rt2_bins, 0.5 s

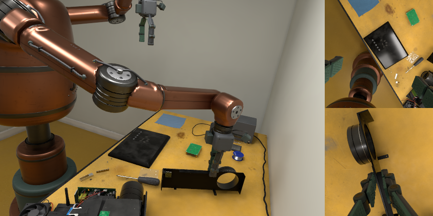R 653 -502 122, 2 7 -100, -33 -94 -8, 15. L 510 -34 529, 0 0 -100, 0 -100 0, 138. Camera 221 -1013 617, 35 86 -38, 93 -35 7

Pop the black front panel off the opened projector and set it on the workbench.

0 129 128 120 128 128 128 255 128 128 128 128 128 128 0
